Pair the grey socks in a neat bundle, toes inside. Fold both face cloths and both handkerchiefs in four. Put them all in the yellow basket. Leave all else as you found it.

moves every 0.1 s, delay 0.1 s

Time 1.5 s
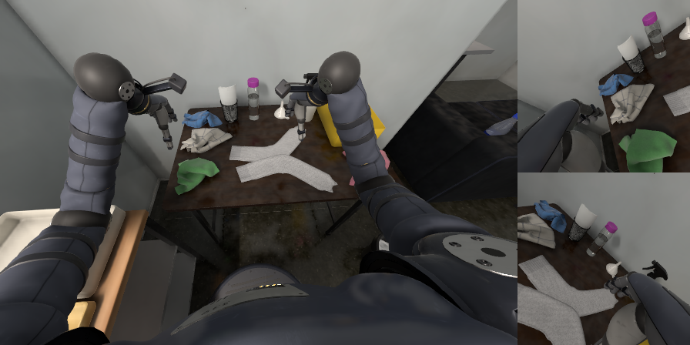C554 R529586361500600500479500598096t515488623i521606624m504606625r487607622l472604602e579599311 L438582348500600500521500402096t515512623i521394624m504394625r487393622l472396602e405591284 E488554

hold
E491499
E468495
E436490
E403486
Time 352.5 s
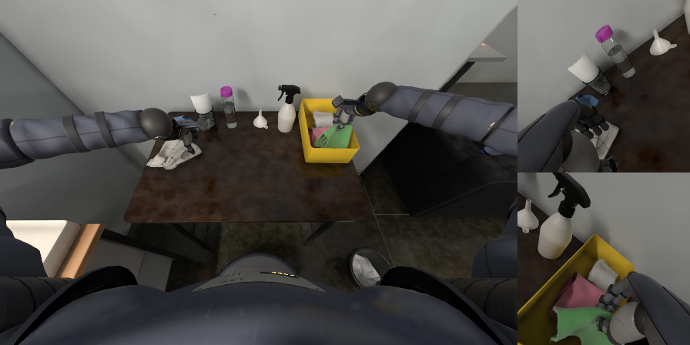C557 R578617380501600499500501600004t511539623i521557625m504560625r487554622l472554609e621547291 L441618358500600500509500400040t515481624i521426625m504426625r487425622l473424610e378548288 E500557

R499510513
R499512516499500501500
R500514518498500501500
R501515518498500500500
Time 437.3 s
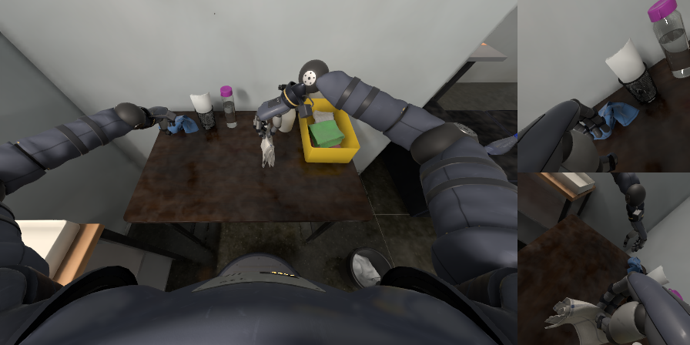C557 R510603358499600500401499515000t515543621i521557624m504559624r487555622l473557609e598563309 L411622384498598517508517402032t515476624i521430626m504430625r487429622l472428609e376563282 E500557

R518487505500514500500
R519488506500514500500
R520489505500514500500
R520490505500515500500
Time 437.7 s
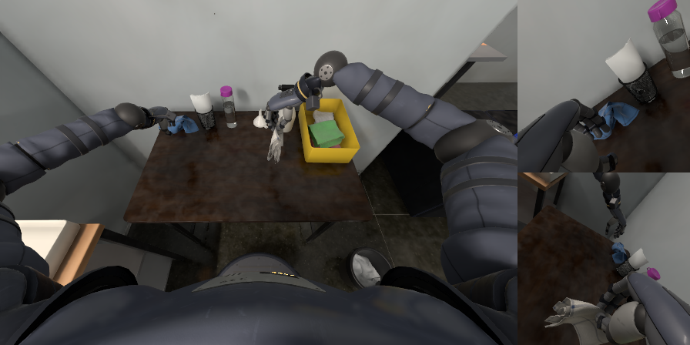C557 R517598360499600500406499533000t515543621i521557624m504559624r487555622l473557609e603561306 L411623384498598517508518402032t515476624i521430626m504430625r487429622l472428609e376563282 E500557

R520491506500515500500
R521493506500514500500
R522495506500514500500
R524497506500515500500
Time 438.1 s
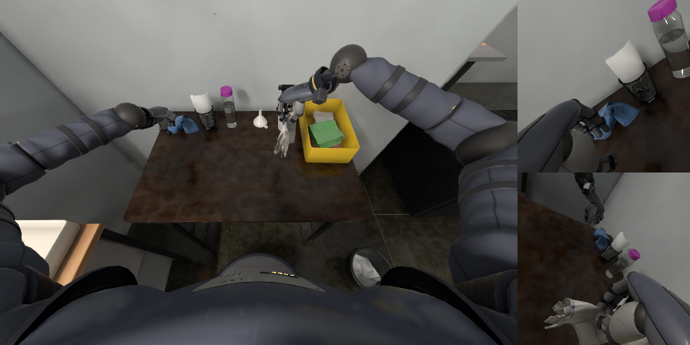C557 R528594363499600500417499556000t515543621i521557624m504559624r487555622l473557609e611558301 L411623384498598517508517402032t515476624i521430626m504430625r487429622l472428609e376563282 E500557

R525497506500515499500
R527497507500515499500
R528498507500515500500
R529498507500516500500e512495488
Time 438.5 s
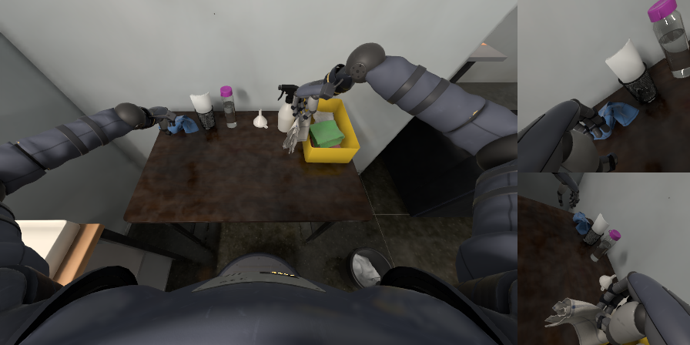C557 R539593366500600500432499574000t515543621i521557624m504559624r487555622l473557609e616557296 L411623384498598517508517402032t515476624i521430626m504430625r487429622l472428609e376563282 E500557

R530498507500516500500e511493489
R530498507500515500500
R530498507500515500500
R530498508500514500500
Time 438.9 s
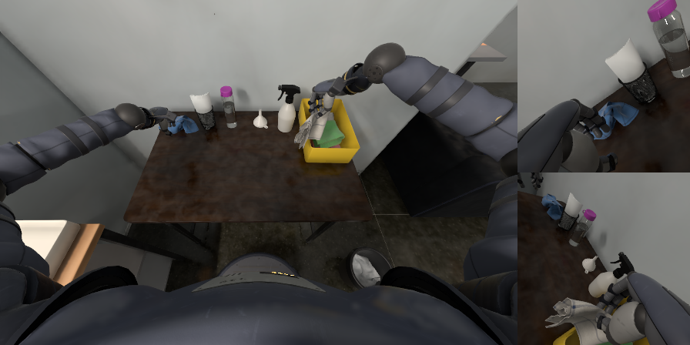C557 R553592369499600500452499588000t515543621i521557624m504559624r487555622l473557609e621555291 L411623384498598517508517402032t515476624i521430626m504430625r487429622l472428609e376563282 E500557

R530499508500513499500
R529500509500512499500
R528501509500511500500t502506498
R527506510500510500500
